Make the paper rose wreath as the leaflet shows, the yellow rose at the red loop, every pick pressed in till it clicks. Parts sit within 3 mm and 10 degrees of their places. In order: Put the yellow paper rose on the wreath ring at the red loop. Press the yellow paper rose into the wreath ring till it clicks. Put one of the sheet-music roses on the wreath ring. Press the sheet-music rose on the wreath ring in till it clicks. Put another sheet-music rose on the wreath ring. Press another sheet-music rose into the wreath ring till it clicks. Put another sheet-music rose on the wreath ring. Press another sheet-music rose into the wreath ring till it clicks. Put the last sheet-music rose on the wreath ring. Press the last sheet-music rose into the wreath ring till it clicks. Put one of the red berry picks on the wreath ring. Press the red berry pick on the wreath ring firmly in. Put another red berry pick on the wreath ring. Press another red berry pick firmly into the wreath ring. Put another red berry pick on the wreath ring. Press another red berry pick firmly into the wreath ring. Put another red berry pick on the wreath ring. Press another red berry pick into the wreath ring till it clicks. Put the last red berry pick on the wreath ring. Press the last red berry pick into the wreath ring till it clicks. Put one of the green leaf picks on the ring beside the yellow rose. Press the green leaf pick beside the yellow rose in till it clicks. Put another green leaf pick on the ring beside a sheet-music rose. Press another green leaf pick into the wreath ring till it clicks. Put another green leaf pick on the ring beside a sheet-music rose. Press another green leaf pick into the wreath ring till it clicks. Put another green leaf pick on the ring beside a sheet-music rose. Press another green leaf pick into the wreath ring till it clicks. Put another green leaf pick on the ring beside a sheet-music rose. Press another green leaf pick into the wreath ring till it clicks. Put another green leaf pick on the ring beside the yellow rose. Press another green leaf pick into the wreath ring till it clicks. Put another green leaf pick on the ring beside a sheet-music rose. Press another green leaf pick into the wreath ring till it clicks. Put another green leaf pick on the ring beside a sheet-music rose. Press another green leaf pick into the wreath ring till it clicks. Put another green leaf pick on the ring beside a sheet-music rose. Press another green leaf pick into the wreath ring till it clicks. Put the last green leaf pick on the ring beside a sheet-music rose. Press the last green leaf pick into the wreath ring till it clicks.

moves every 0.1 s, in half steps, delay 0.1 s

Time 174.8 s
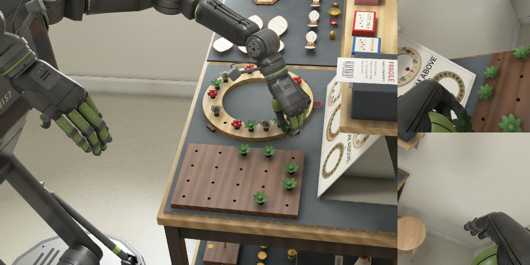C542 R430680451499600500590501457096t515488623i521606624m504606625r487607622l472604602e366683424 L526780553504600496444505583002t516466623i516440624m507456566r490460558l478460554e456721625

L463498597e459486575
L461498595t500493498i501507498m500499498r500499499e457478571
L461498595
L461500595
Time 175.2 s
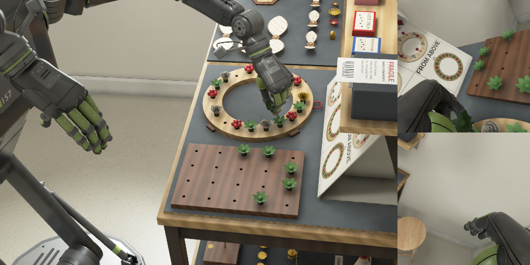C542 R431680451499600500590501457096t515488623i521606624m504606625r487607622l472604602e366683424 L519779575504600496444506583003t515466624i516440625m507456563r490459557l478459552e447717643

L463498594t501493498r500498499l500499499
L462498592
L463498594
L461498595
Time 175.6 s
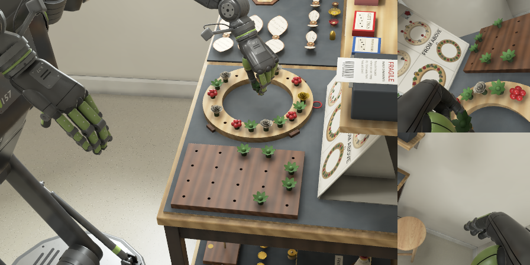C542 R430680451499600500590501457096t515488623i521606624m504606625r487607622l472604602e366683424 L511780595504600496444506583003t515466623i516440624m507456563r490457556l478458551e436712656

L462496592
L463498594
L464504591
L465516586
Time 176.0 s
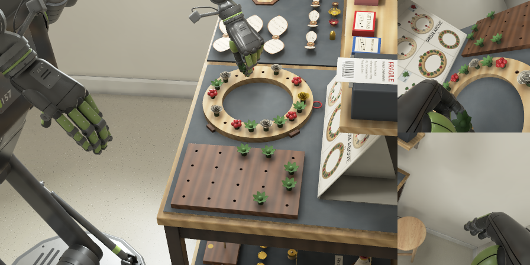C542 R431680452499600500590501457096t515488623i521606624m504606625r487607622l472604602e366683424 L503780616504600496444506583003t515466623i516440624m507456563r490457556l478458551e425705664

L473528563
L487538531
L496534505
hold
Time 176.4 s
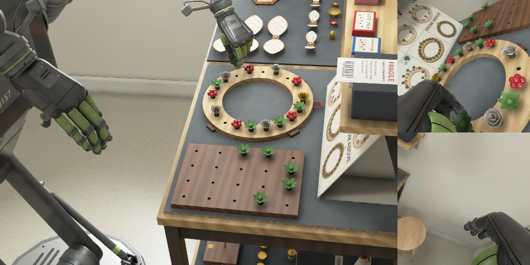C542 R430680452499600500590500457096t515488623i521606624m504606625r487607622l472604602e366683424 L498786630504600496444506583003t515466623i516440624m507456563r490457556l478458551e421703666

L497500500
L496496501500500500500
hold
hold
